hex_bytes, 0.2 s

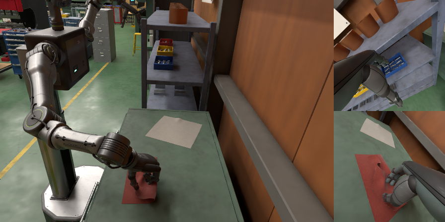R -61 608 581, -1 100 -1, 74 1 67, 33, tips 18 30 148, 28 81 149, 8 81 149, -11 48 78, -25 46 71. L -248 210 1699, 0 100 0, -100 0 2, 114, tips 18 13 147, 25 -124 148, 5 -125 149, -15 -125 145, -33 -123 122. Camera 1707, 2 47 88, 100 -5 0

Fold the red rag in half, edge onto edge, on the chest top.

7FF7E48018008008009607FE75380E8008A68068008AD80B8018017F47FD8017F3800800800800800800000800800800800800800800800800800800800800800800
